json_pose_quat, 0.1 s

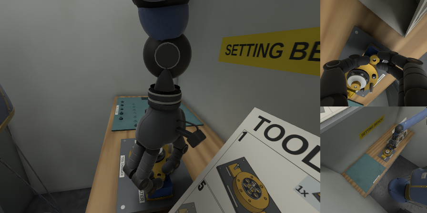R 532 -442 57, 0 0 -100, -98 -20 0, 16, tips 0 -20 158, 15 18 160, -15 18 160. Camera 394 -649 328, 49 79 -37, 86 -51 5
{"arm": {"position": [0.532, -0.442, 0.057], "rotation": [0.002, -0.775, 0.631, -0.001], "gripper": 0.016, "thumb": [0.000, -0.020, 0.158], "index": [0.015, 0.018, 0.160], "middle": [-0.015, 0.018, 0.160]}}

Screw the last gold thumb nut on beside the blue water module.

{"arm": {"rotation": [0.002, -0.629, 0.777, -0.001], "gripper": 0.001, "thumb": [0.000, -0.016, 0.156], "index": [0.015, 0.015, 0.159], "middle": [-0.015, 0.014, 0.158]}}
